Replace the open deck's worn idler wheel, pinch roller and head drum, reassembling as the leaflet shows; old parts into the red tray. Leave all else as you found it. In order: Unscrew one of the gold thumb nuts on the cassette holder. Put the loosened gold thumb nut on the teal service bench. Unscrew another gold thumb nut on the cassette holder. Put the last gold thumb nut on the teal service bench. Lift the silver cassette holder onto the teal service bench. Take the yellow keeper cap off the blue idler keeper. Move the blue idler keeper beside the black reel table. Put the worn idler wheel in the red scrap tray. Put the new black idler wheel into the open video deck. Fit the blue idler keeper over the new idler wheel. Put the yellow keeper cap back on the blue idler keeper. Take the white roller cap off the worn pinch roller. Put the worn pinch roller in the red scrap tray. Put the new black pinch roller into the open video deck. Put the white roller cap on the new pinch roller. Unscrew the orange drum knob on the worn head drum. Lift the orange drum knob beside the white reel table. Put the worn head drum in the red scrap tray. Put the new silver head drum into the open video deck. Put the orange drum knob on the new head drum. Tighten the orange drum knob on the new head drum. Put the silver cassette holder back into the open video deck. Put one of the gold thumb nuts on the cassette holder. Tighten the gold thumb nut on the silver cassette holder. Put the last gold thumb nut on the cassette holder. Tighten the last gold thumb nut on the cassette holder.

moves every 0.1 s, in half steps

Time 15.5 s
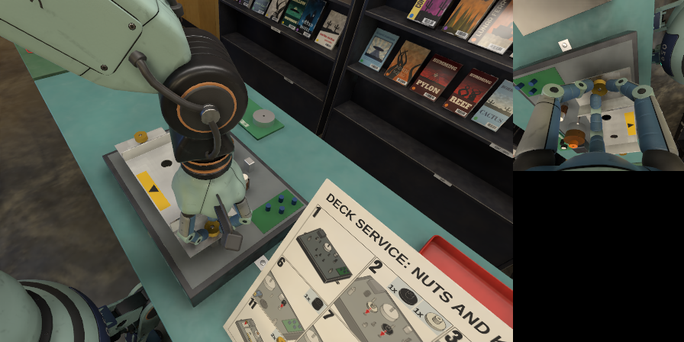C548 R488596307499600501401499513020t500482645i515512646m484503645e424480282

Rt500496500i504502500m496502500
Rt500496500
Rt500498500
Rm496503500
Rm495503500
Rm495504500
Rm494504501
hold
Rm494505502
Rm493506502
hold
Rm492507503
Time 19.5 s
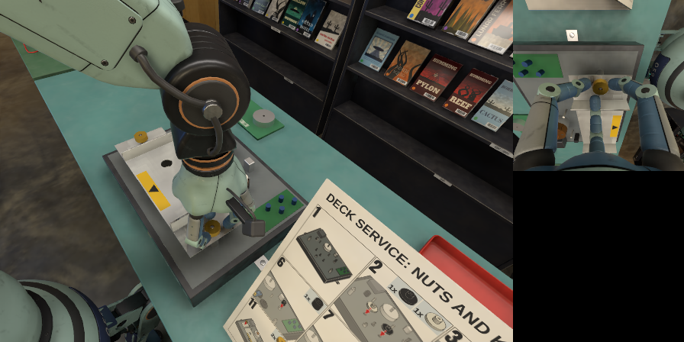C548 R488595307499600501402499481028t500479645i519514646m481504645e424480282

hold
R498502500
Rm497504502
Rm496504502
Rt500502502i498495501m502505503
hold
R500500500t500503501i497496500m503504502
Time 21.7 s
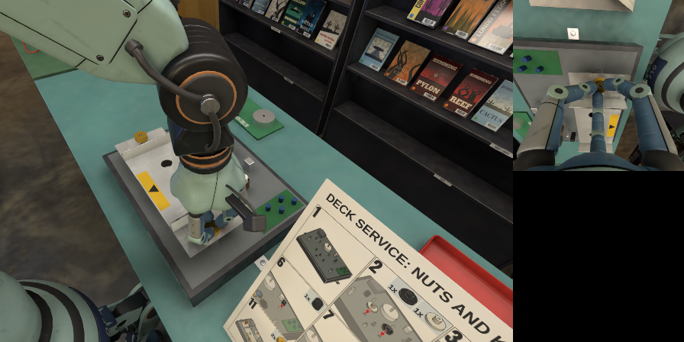C548 R488594307499600501402500479011t500489644i515508646m488506646e423480281

Rt500505497i489495494m511495494
hold
Rt500505498
R500500500
hold
Rt500504498i491496495m509496495
Rt500502499i493497497m508497497
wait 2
Rt500501499i494498497m506498497
Rt500495501i499501499m499502499
Rt500488501i505504500m493506500
Rt500487502i507505501m490507501
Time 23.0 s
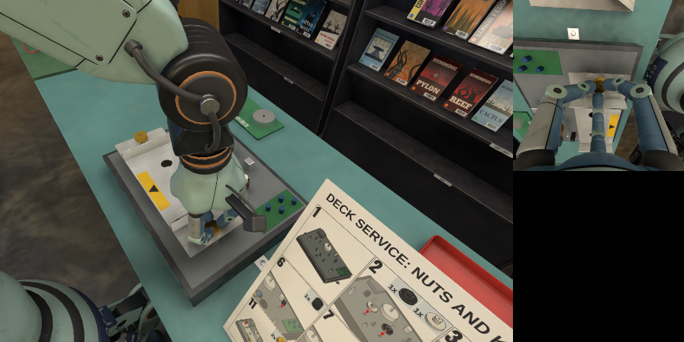C548 R488594307499600501402500479016t500484645i515508645m487507645e423480281

Rt500490501
Rt500496501
Rm496502501
Rm496502501
Rm496503501
Rm495503501
hold
Rm494503502
hold
Rm494504502
Rm493504502
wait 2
Rm492504503
R498500500
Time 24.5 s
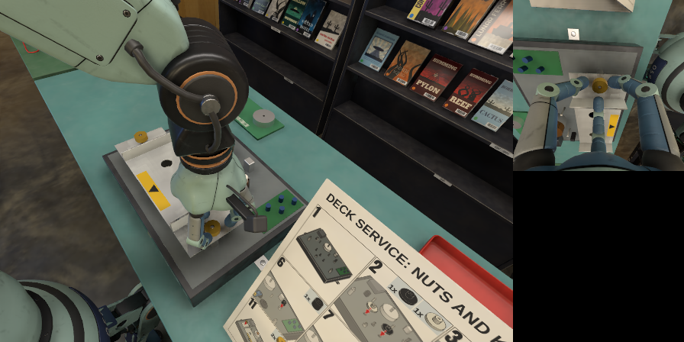C548 R488594307499600501402500479033t500475647i522512647m480512646e423480281

Rm492505503
R498500502
hold
hold
R498502502500504500500m492504502
R498502500500524500500
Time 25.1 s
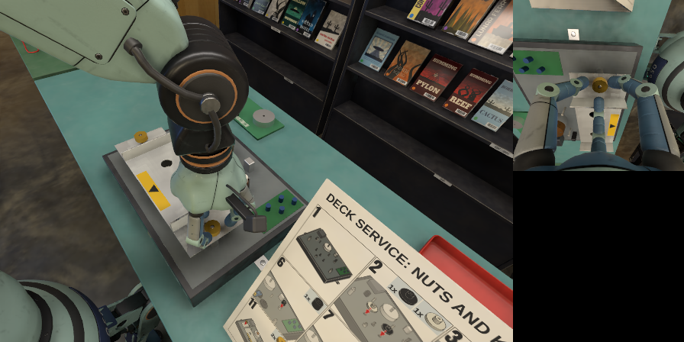C548 R488594307499600501402500482034t500475647i522512647m479513647e423480281

R498500500500546500500
R500500502500492500500
hold
hold
Rm494505501
Rm495505501
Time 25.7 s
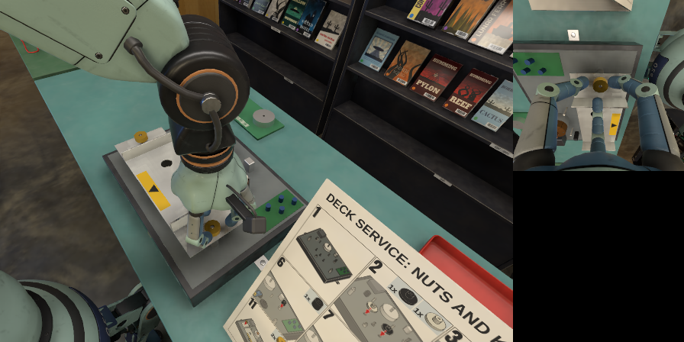C548 R489593307499600502402500483035t500475647i522512647m476512647e423480281

R498502500498498500500
R496502502498490500500
Rm496505501
hold
Rm496506502
hold
Rm496506502
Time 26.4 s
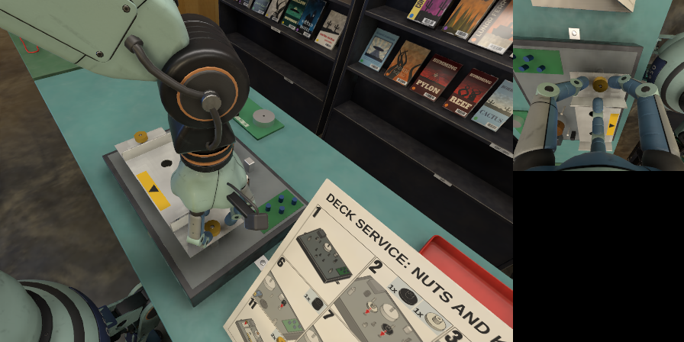C548 R488593307499600501402500479035t500475647i522512647m477512646e423480281

Rm496506502
Rt500505500i496498500m502501501
Rm503499501
R500502500t500505500i495498500m504498500
Rt500505500i495497500m505497500
Rt500505500i496497500m505497500
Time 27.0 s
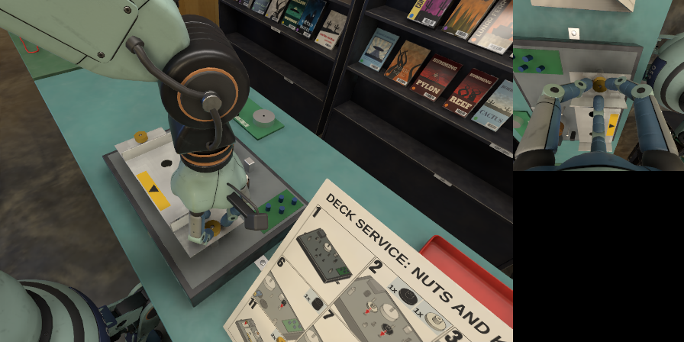C548 R488594307499600501402499478022t500482647i516510647m482510647e423480281

Rt500505500i496497500m505497500
Rt500505500i495497500m505497500
Rt500505500i497499500m505497500
Rt500505500i500500499m505497500
R500500502t500505500i500500499m505497500
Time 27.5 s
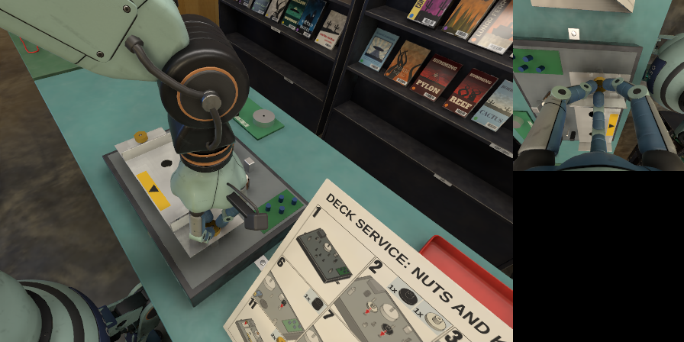C548 R488594307499600501402499478011t500490647i514508647m489507648e423480281

Rt500505500m501499499
hold
Rt500504497i494497497m506496496
Rt500507495i489494495m511493494
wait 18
R500494500t500506497i491495495m509495495
R500486498t500501498i494497497m504498497
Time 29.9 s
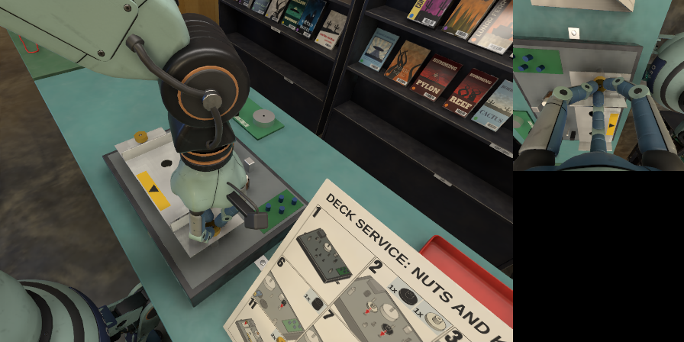C548 R488593307499600501402499478009t500492646i515508647m490506647e423480281

R500476498t500487500i503502499m493504499
R500472500t500489501i506504502m492504501
R500478500t500487502i510506502m489507502
R500486500m493504501
hold
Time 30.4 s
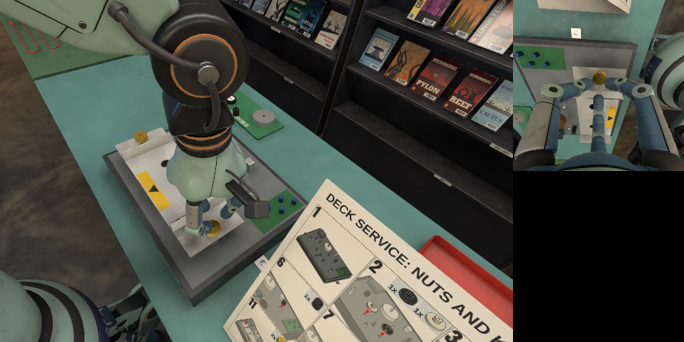C548 R488587307499600501402499478026t500479647i518510646m482510646e419480280

R502498500t500498500
hold
R500500500
hold
Rt500492503i507504503m493504503
Rt500473505i523514505m476514505
Rt500458503i540523503m460523503
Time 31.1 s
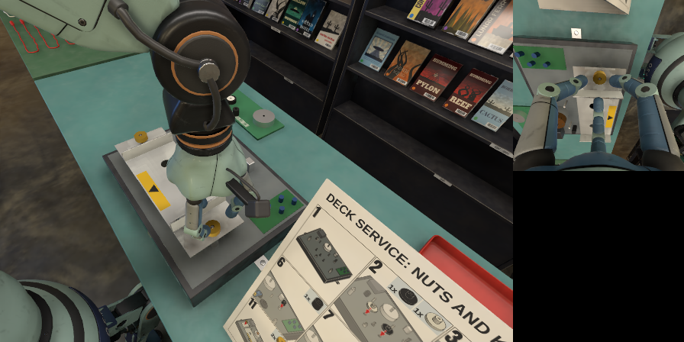C548 R488587307499600501402499478048t500467650i528516650m473516650e419480280

Rt500453497i543525497m457525497
Rm469518495
Rt500482495i516509495
Rt500493498
hold
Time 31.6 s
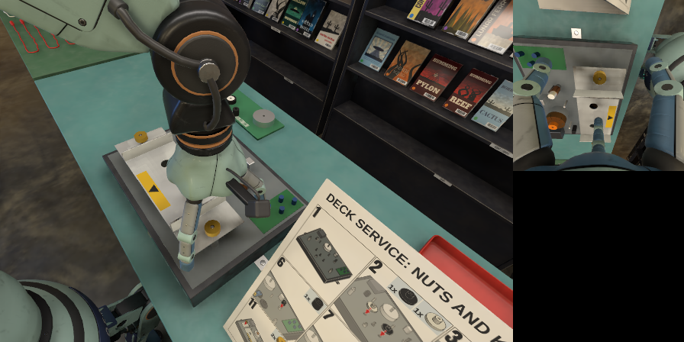C548 R488587307499600501402499478142t500419647i570541647m429541647e419480280

hold
R500500500500506500500t500505500i496498500m504498500
R500502500500514500500t500506500i491495500m509495500
R500502500500520500500t500505500i494497500
R500502500500524500500t500509500i493496500m506497499
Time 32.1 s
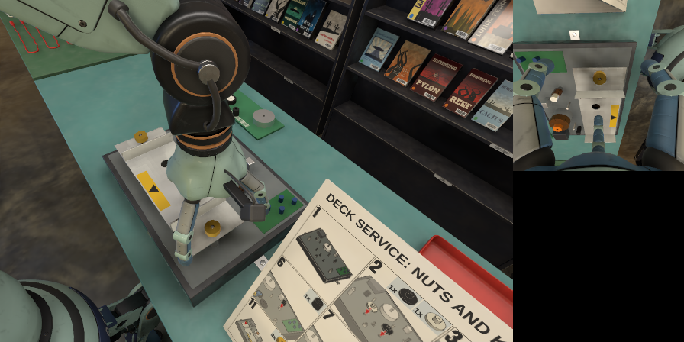C548 R488587307499600501401499487132t500424647i563537647m437536647e419480280

R500502500500526500500t500510500i497498500
R500502500498526500500t500509500i492495500m507496500
R500502500498530500500t500507500i491495500m508495500
R500504500500532500500t500506500i491495500m508495500
R498504500500532500500t500506500i492495500m509495500
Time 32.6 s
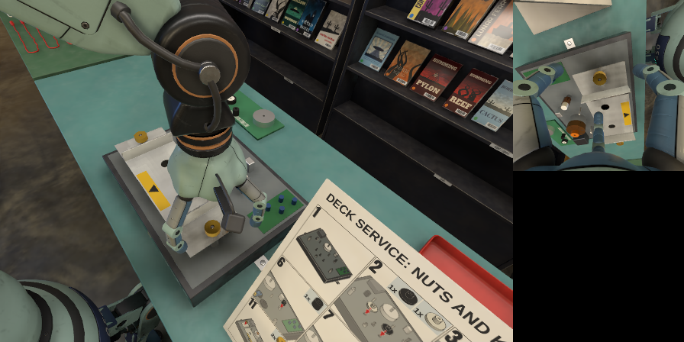C548 R488588307500600500401500514109t500437647i553531647m446531647e420480280

R498502502500532500500t500506500i493496500m508496500
R500502502500532500500t500506500i492495500m509495500
R500504500500532500500t500507500i492496500m508495500
R500504500500534500500t500508500i491495500m508495500
R500504500500532500500t500508500i492495500m508495500
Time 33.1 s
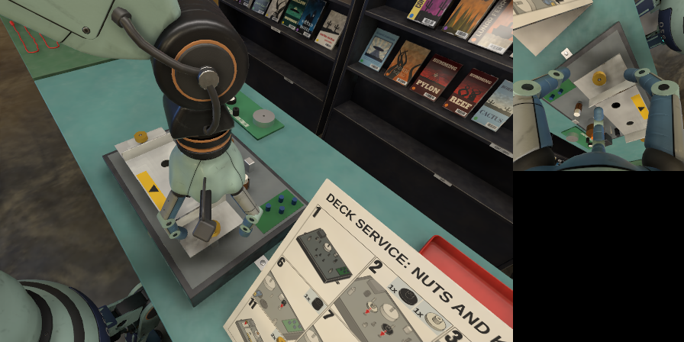C548 R488589307500600500410500544084t500447647i542524647m458524647e420480280

R498504500498530500500t500508500i495497500m504497500
R498502500498528500500t500511500i492495500m508495500
R500502500500526500500t500512500i495497500m506497500
R500502500500524500500t500512500i491495500m509495500
R500502500500520500500t500512500i490494500m510494500
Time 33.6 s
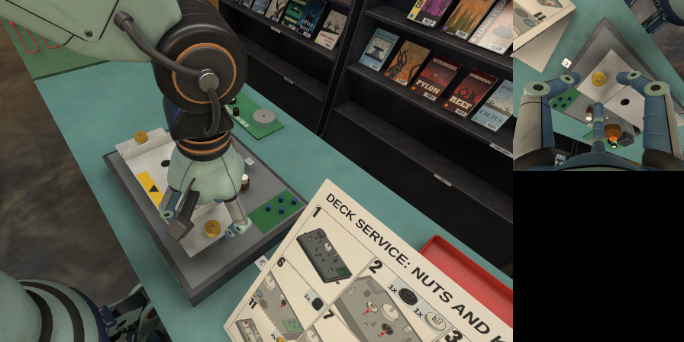C548 R488590307500600500425500566058t500463647i532519647m468519647e420480280

R500502500500516500500t500509497i487492496m513492496
R500500500500510500500t500504500i496498500m504498500
R500500500t500512496i486492494m513492494
Rt500522491i475486486m525486486
Rt500503499i495497499m505497499
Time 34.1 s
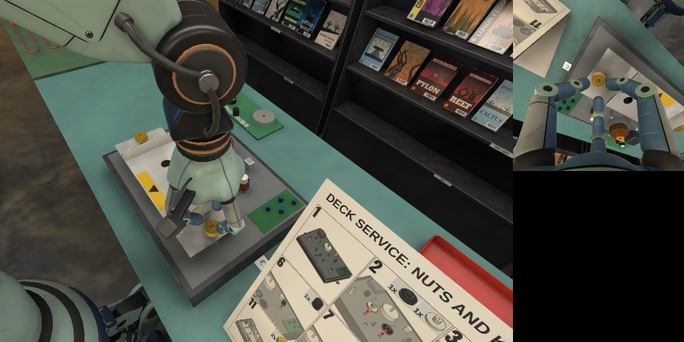C548 R488590307500600500430500572017t500481643i513507641m487508641e421480280

Rt500491504i511506505m489506505
hold
hold
hold
Rt500499500
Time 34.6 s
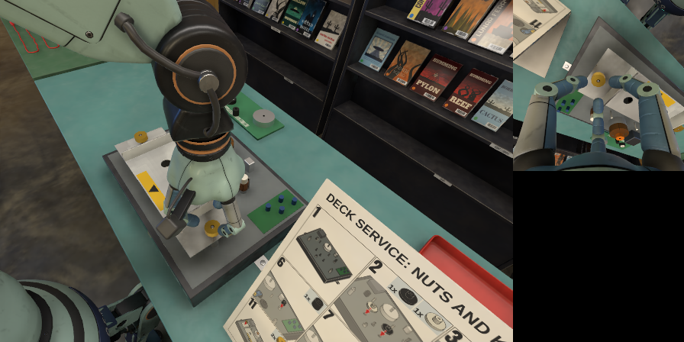C548 R488590307500600500430500572038t500473647i523513646m476513646e421480280

R500500500500504500500t500503500i498499501m502499501
R500500500500524500500t500508498i494497498m505497498
R500500500500550500500t500503500i498499500m502499500
R500500500500574500500t500508497i489494496m511494496
R500500500500594500500t500498501i501501501m500501501
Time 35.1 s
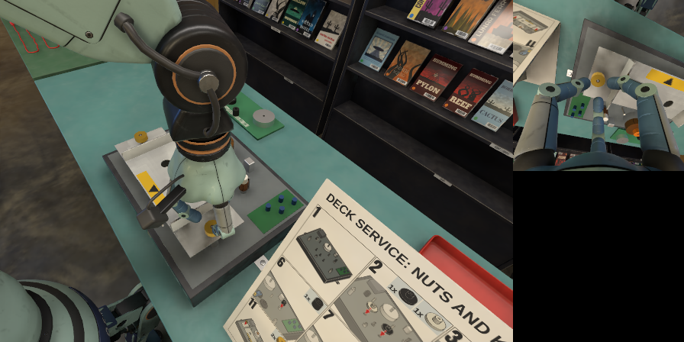C548 R488590307500600500459500591028t500478646i519511645m480511645e420480280

R500500500500602500500
R500500500500604500500m495503502
R500500500500604500500
R500500500500604500500t500499500
R500500500500606500500
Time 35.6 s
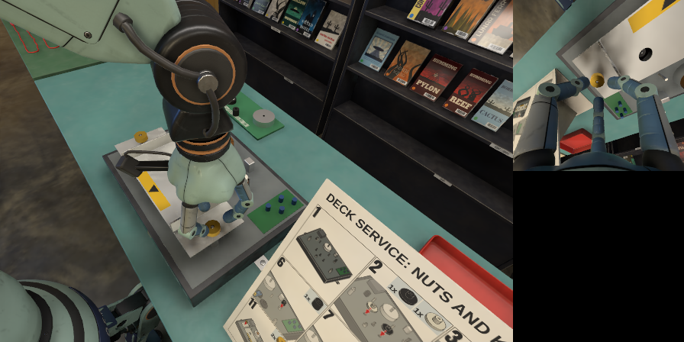C548 R488590307500600500552500586032t500476647i521512646m479512646e420480280

R500500500500606500500
R500500500500602500500
R500500500500604500500
R500500500500604500500
R500500498500604500500
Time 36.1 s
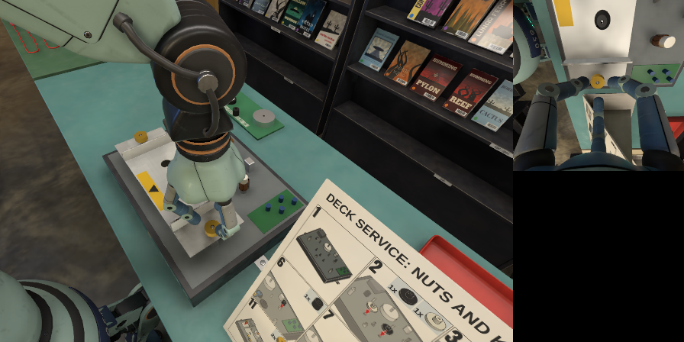C548 R488590307500600500600500503033t500476646i521512646m479512646e420480280

R500500498500604500500
R500500500500604500500
R500500500500602500500
R500498500500602500500
R500498500500604500500
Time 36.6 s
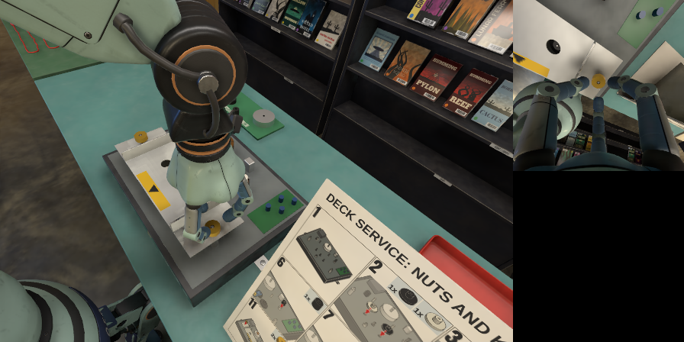C548 R488590307500600500559500419033t500476646i521512646m479512646e420480280

R500500502500604498500
R500502502500604498500
R500500500500604500500
R500500500500588500500
R500500500500568500500
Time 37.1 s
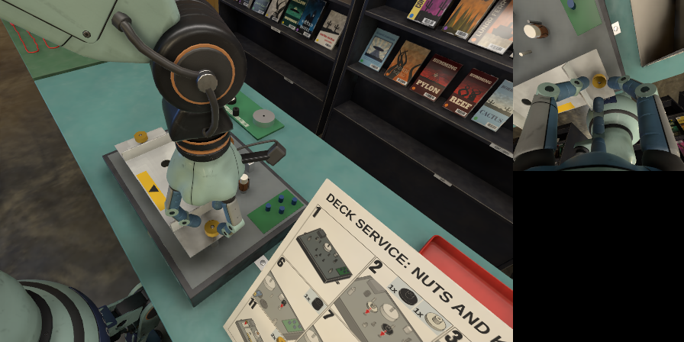C548 R488590307500600500469500405033t500476646i521512646m479512646e420480280

R498506500500540500500
R500512500500516500500
R500514500
R500514500
R500516500
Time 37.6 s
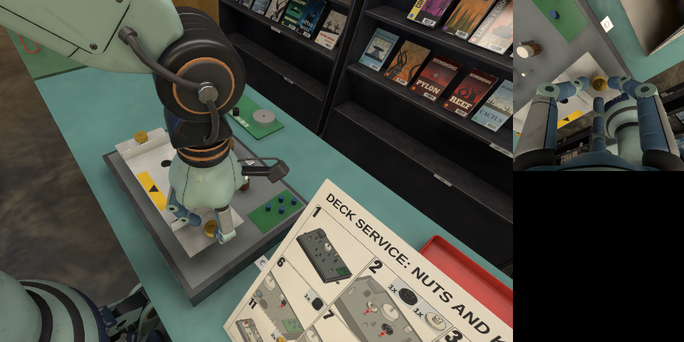C548 R488593307500600500453500412033t500476646i521512646m479512646e422480280

R500516498
R500512498
R500508498
R500506498
R500506500
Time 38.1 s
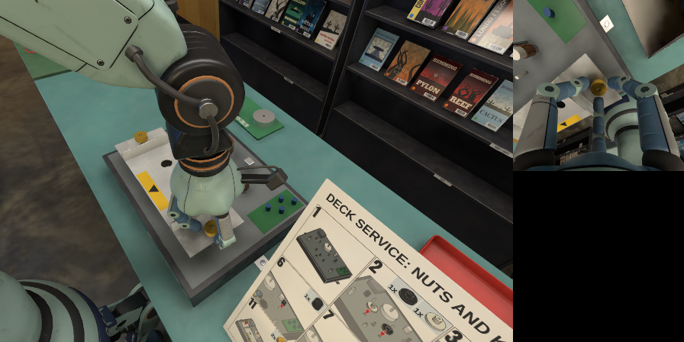C548 R488596306500600500453500412033t500476646i521512646m479512646e424480281

hold
hold
hold
Rt500505500i496497500m504498500
hold
Rt500505500m504498500
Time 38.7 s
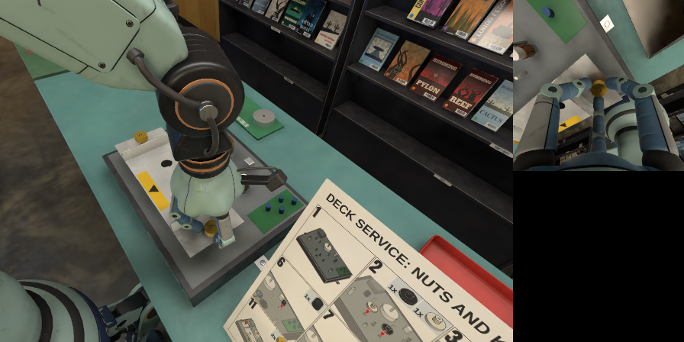C548 R488596307500600500453500412025t500480646i518510647m482511646e424480281

Rt500505500i496498500m504498500
Rt500505500i496498500m504498500
Rt500499500i499500500m504497500
Rt500504498i494497497m505497497
Rt500509495i488493493m511493493
Rt500511495
Rm510494495
Rt500509496
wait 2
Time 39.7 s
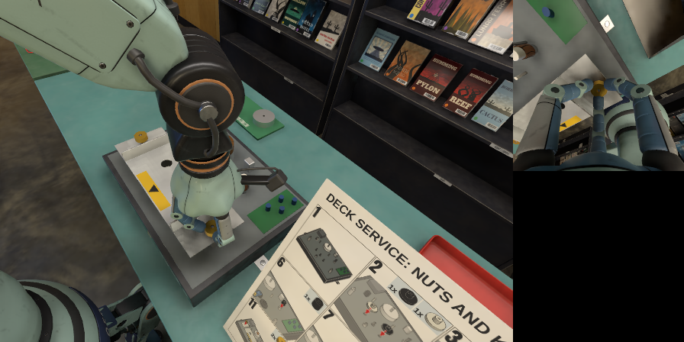C548 R488596307500600500453500412020t500482646i516509646m484509646e424480281

R500500500500476500500
R500500500500450500500i489493494m511494494
R500500500500428500500
R500500500500412500500
R500500500500404500500m512495494
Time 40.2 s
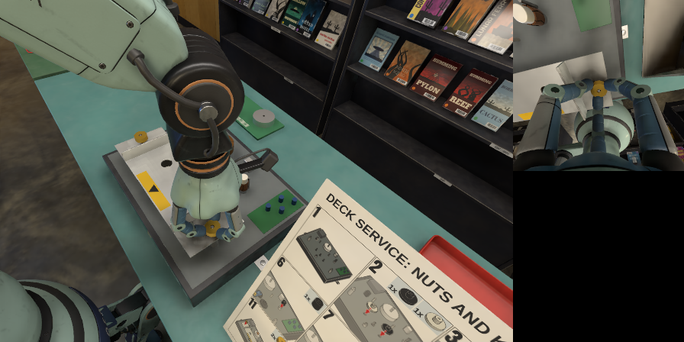C548 R488596307500600500502500400020t500482646i515509646m484508646e424480281

R500500500500404500500t500511495i488491493m514495493
R500500500500404500500t500512494i487490492m515494492
R500500500500406500500t500513494i486489492m516493492
R502500502500404500500
R502498502500404500500
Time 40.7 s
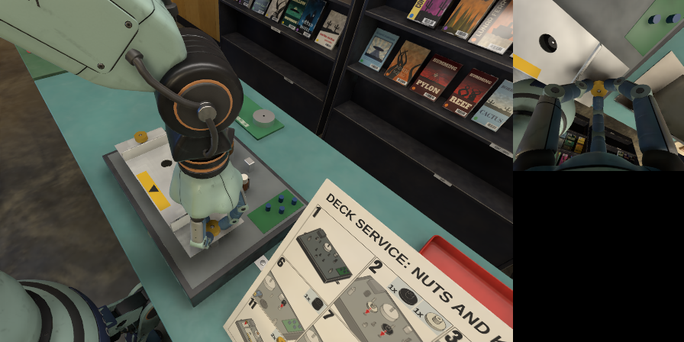C548 R488596307500600500580500440019t500483646i515509646m484508646e424480281

R502500502500406500500
R502500502500406500500
R502500502500404500500
R502500502500406500500
R502500502500420500500i487490492m517494491
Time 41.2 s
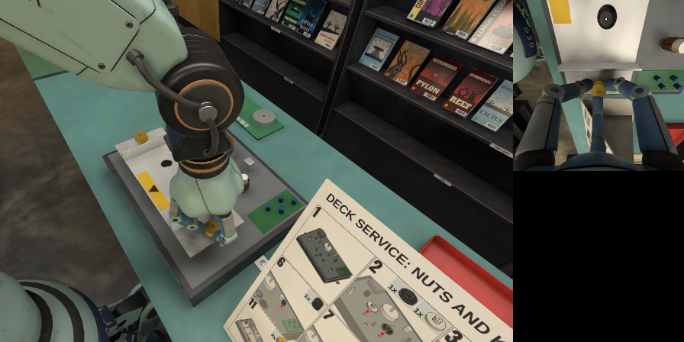C548 R488596306500600500597500524019t500482646i515509646m484508646e424480281

R502500502500438500500
R502500502500466500500
hold
hold
R502500502500500500500
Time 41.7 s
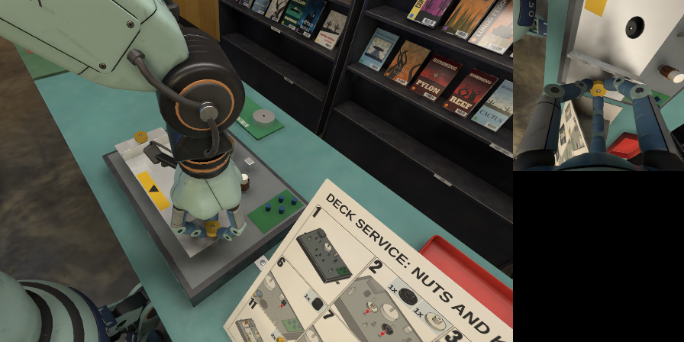C548 R488596306500600500586500551019t500482646i515508646m484508646e424480282

hold
hold
R500498502
R500496502
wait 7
R500500500500500500500
hold
hold
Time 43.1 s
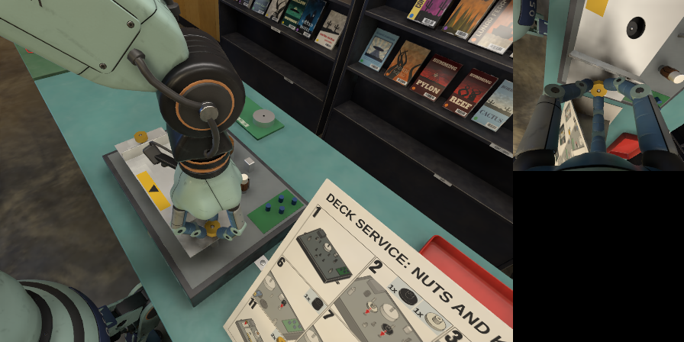C548 R488596306500600500585500552019t500482646i516508646m485509646e424480282

hold
Rt500508497i491494496m510496496
Rt500501499i498499499m502499499
Rt500498500i501501500m499501500
Rt500496500i503502500m497502500
Ri503502500m497502500
hold
Ri503501500m499500500
Ri503501500
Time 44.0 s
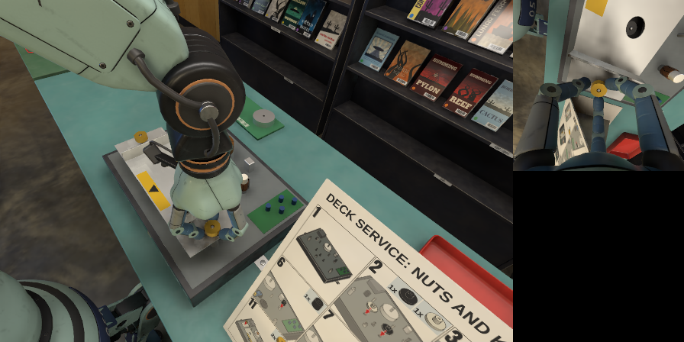C548 R488596306500600500586500552027t500478646i517510646m481511646e424480282

R500498502
R500494502i504501501
R500492500500510500500
R500494500500534500500i504501501
R500498500500558500500t500499500i501501500m500501500
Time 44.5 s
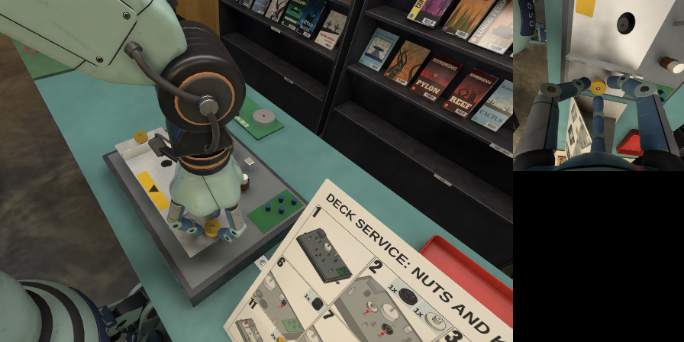C548 R488595306500600500593500536030t500478646i521511646m481511646e423480281

R500500500500580500500m499501500
R500500500500594500500t500499500
R500500500500600500500t500499500
R500500500500600500500
R500500500500598500500
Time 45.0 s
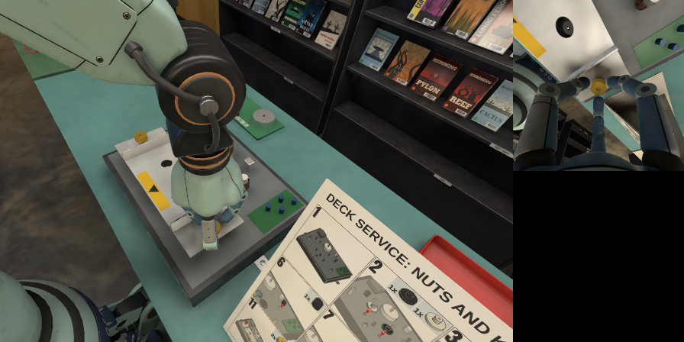C548 R488595306500600500587500450031t500476646i521512646m480512646e423480281

R500500500500600500500
R500500500500600500500
R500500500500598500500
R500500500500600498500
R498500500500598498500
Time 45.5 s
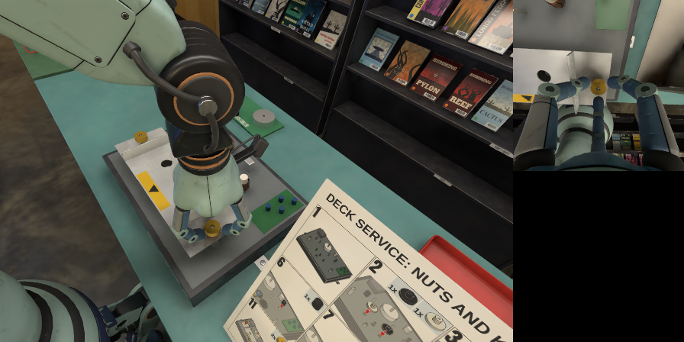C548 R488595306501600500511500401031t500476646i521512646m480512646e423480281

R498500500500600500500
R500500500500592500500
R500500500500578500500
R500502500500558500500
R500504500500528500500
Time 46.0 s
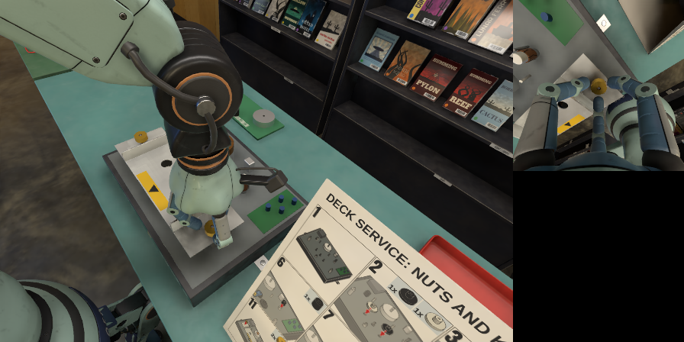C548 R488595306500600500445500417031t500476646i521512646m480512646e423480281

R500506500500508500500
R500506500
R500504500
R500502500
Rt500503500i498499500m502499500
Rt500505500i496498500m503498500
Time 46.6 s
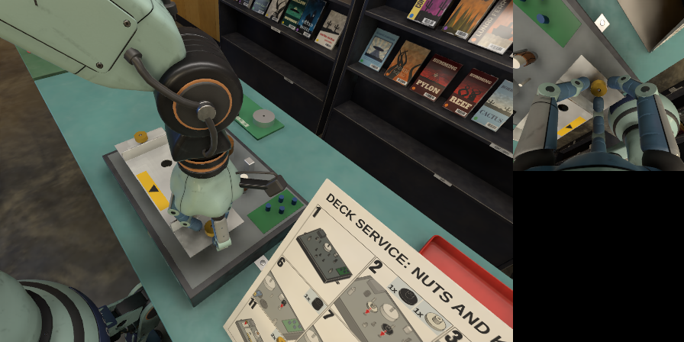C548 R488596306500600500444500417031t500477646i521512646m480512646e424480281

hold
Rt500505500i496498500m503498500
Rt500505500i496498500m503498500
Rt500499500i500501500m504498500
R500500500500498500500t500502499i498499499m501499499
R500500500500482500500t500507497i492495496m507496497
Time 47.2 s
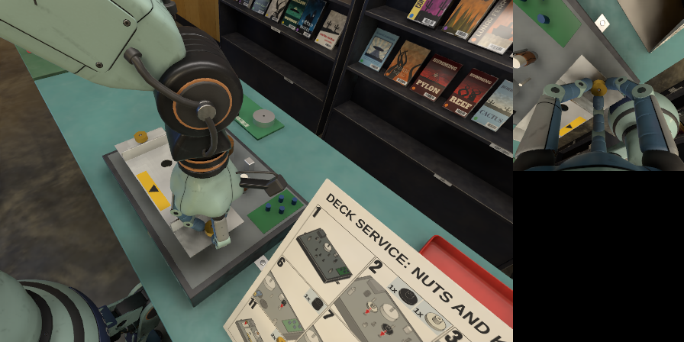C548 R488596306501600500444500417023t500481647i518510647m484509647e424480281

R500500500500460500500t500511495i487492494m511494494
R500500500500438500500
R500500500500420500500i489492495
R500500500500414500500t500510496i488491494m512494494
R500500500500412500500t500512495i487490493m514493493
